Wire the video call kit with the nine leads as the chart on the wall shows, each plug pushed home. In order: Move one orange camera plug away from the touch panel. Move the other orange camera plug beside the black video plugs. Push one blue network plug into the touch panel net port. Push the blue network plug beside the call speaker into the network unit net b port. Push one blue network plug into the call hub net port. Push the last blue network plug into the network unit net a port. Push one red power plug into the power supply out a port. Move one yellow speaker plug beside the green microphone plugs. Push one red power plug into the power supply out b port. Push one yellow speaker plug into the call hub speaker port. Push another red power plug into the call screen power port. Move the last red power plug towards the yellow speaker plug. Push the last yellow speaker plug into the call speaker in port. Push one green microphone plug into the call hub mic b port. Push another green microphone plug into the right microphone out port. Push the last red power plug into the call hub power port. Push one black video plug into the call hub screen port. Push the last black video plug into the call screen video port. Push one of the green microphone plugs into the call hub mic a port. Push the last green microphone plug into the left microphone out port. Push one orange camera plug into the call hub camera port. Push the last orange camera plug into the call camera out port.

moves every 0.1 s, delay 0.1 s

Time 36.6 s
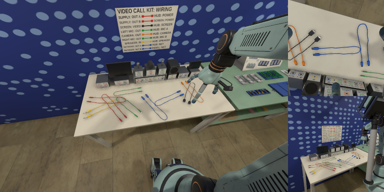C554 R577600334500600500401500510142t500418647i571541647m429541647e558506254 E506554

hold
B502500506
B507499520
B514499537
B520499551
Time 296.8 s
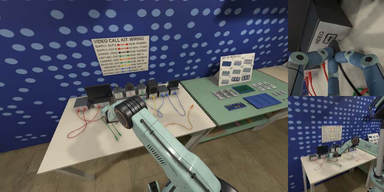C544 R414670389451548573510586450004t500487646i503505641m489500643e489574307 E486544

R499500504
R499500503
hold
hold
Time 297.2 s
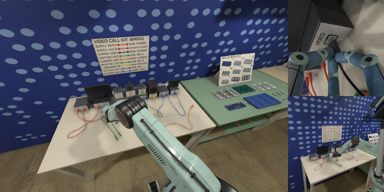C544 R414669390450548572511586450004t500487646i503505641m489500643e489574308 E486544

R500500502501501499500
R499500503502503499500
R498500503503504499500
R498501502504505499500
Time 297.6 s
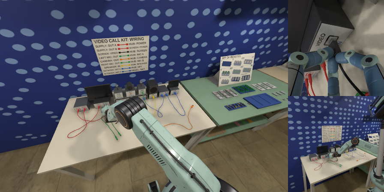C544 R414669391452547574510587451002t500487646i501506640m492499641e488575308 E486544

R498501501505506498500
R499500502505506498500
R499500504503504499500
R499501506
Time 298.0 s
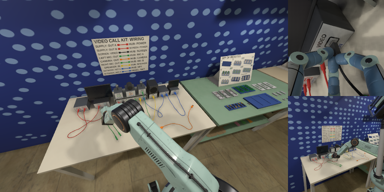C544 R413669391459544580509589456002t500487646i501507640m493499640e486577306 E486544

R498500509
R497500512
R497500513
R496500513
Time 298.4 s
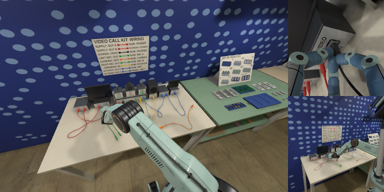C544 R413670393460544580509589456002t500487646i501507639m493499639e485579307 E486544

R496501513
R495501509
R496501503
R497501498
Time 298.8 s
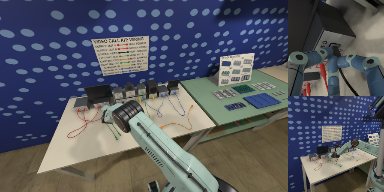C544 R413669394460544580509589456004t500486647i498510637m495497638e485579307 E486544

R498501496
R498501495t500501500
hold
hold
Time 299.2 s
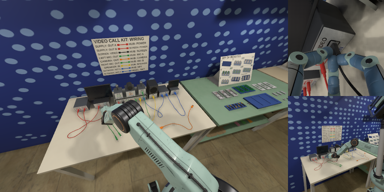C544 R413669392460543581509589456002t500485647i500507640m496497639e485578306 E486544

R499500499
hold
Rt500497500i516502507m488510508
Ri519503508
Ri518505507m489510507
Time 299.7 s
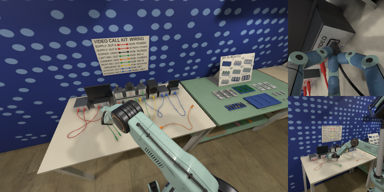C544 R413669392460544581509589456006t500484647i505508643m492500642e485578306 E486544

Ri515502505m495507503
R500501501500501499500i503500501m499503501
R498500500502505497500i497498498
R497500499504509496500i495498498
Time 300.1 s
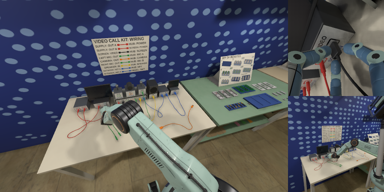C544 R413670392462544581509590456023t500482647i520510648m484509647e485579305 E486544

R496501499505510495500
R496502499504510494500
R498501500502507496500
hold
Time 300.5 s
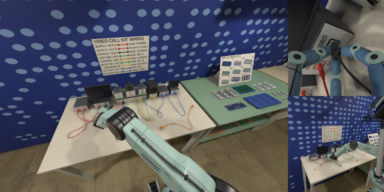C544 R412670391477541588510591460020t500482647i516509647m484509647e480585301 E486544

hold
Rt500504499i493496500m507496500
Ri485492492m504498500
Ri485492492m515492492
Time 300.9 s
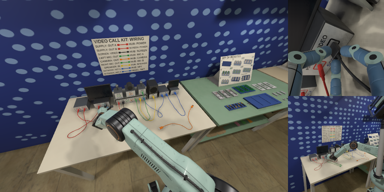C544 R412670392478541588510591460016t500484647i514507647m486508648e479586301 E486544

Ri485492491m515492491
Ri485493491
Ri484495491m513494493
hold
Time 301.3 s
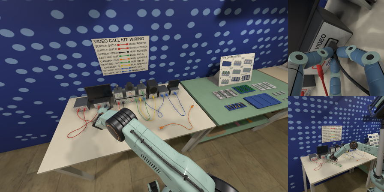C544 R412670391478541588510591460010t500486646i511504645m487505646e479586301 E486544

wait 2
R499499503
R499500504
R499499508
R498499511
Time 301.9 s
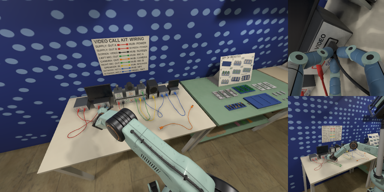C544 R412671391478541588510591460010t500486646i511504645m487505646e479586301 E486544

R497497514
R497497516
R496498516
R496500515
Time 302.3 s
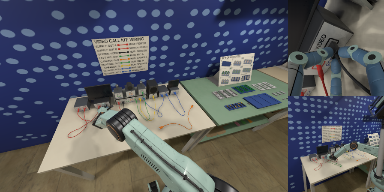C544 R411670393478542588511591459012t500486646i513506645m488507645e479587302 E486544

R497500515
R499500514
R500499510
R500498505
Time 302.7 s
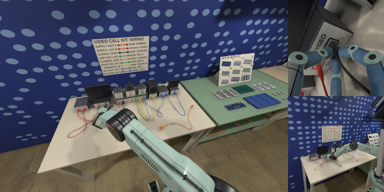C544 R411671393478542588511591459011t500486646i512506644m488507645e479587302 E486544

R500498502
R500498501
R500498501
hold
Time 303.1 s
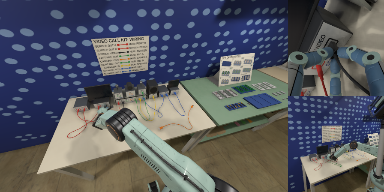C544 R412671391478541588510591460010t500486646i511505645m487506646e479586301 E486544

Rm514494493
hold
Ri488496494m510496495
Ri496499498m503499498
Rt500499500i501501500m499501500
R500498499t500497500i502501500m497501500
R501496496i502501500
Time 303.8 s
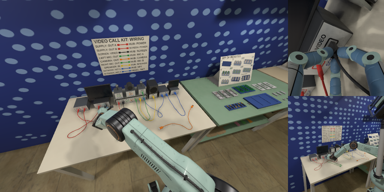C544 R412670391478541588510591460011t500486646i511505645m488506646e479586301 E486544

R503489488499498498500
R506482481497494494500t500499500i502502500m499501500
R509482479494486487500t500499500i502502501m500502500
R512488481492479482500i502502501
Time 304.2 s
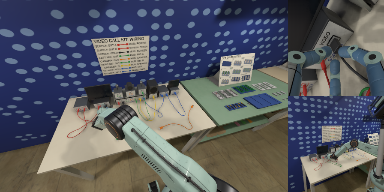C544 R413666386476543587516590459016t500483646i513506645m485507646e481577299 E486544

R514492484492475480500i502502501
R514496485493474480500m499501501
R513499486494472480500
R513500488495472482500
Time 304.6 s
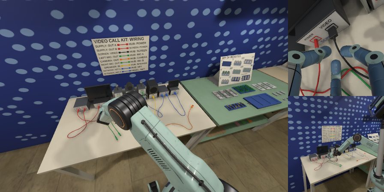C544 R418662378463560570554576463019t500483646i515508646m485509646e489560300 E486544

R513500489495472484500
R513499488494472486500
R515500487489473489500
R516501486486475492500
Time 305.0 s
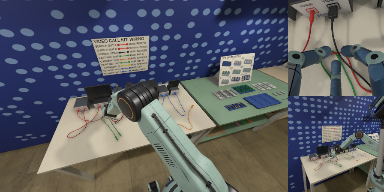C544 R424663372455575548581557488020t500483646i516509646m484509647e497552303 E486544

R514500487490472492500
R511500489495469492500
R510500490497467492500
R511501490498466492500
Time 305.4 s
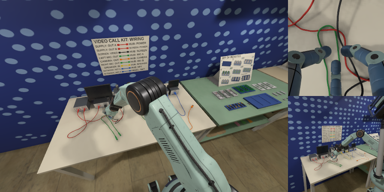C544 R429663366452586518587546516020t500483646i516509646m484509647e503551307 E486544

R511501490498466493500
R511500491498466494500
R510500491498466495500
R509500490498466495500
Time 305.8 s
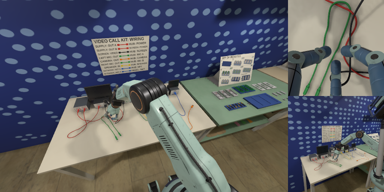C544 R434663360459591493573538557020t500483646i516509646m484509647e505555311 E486544

R509501489498466495500
R509501489497466496500
R509501489496467496500
R510501488495467496500
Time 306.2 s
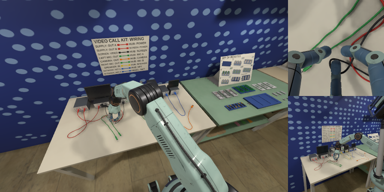C544 R439663355474593473538536585020t500483646i516509646m484509647e502562313 E486544

R510502487494467496500
R510502487493467496500
R511502486492468495500
R513502483490468494500
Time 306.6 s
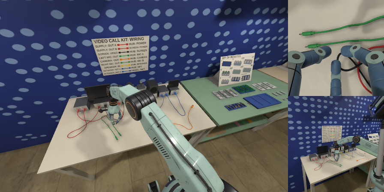C544 R444664349497591458495542591020t500483646i516509646m484509647e497573315 E486544

R514502481487469493500
R514502482485472491500
R509502488489483493500
R504501495495494497500
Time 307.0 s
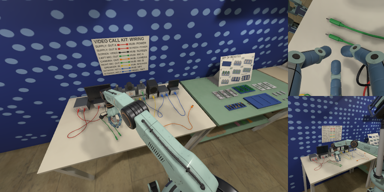C544 R451664342528581448462559571020t500482646i516509646m484509647e490590313 E486544

hold
hold
R499507492
R498514484
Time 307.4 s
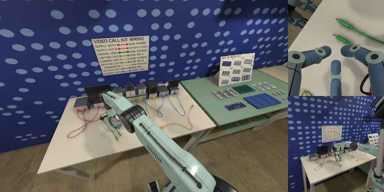C544 R452664341533578446460563566020t500482646i516509646m484509647e489594313 E486544

R499517485
R500518491
R500517497
R500515500500501500500
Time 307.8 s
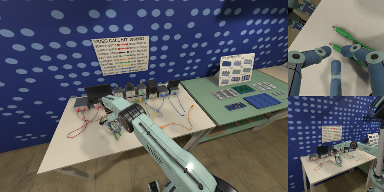C544 R452671335533578446460563566020t500482646i516509646m484509647e488591312 E486544

R500512500
R500508499
R500504500m500501500
hold
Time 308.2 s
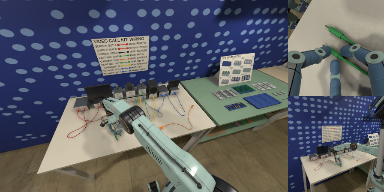C544 R452676335532577446460563567018t500482646i515508646m484507646e488594312 E486544

Ri500502502m500503501
R500503499i500503502m500504501
Rt500504500i492498500m508498500
Ri484494491m516494491
Rm514494492
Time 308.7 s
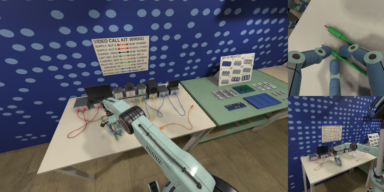C544 R452676335532578446460563567015t500483646i513505646m486506646e488595312 E486544

Ri491498494m507498495
Ri492501497m506500498
Rt500501501
Ri493500497
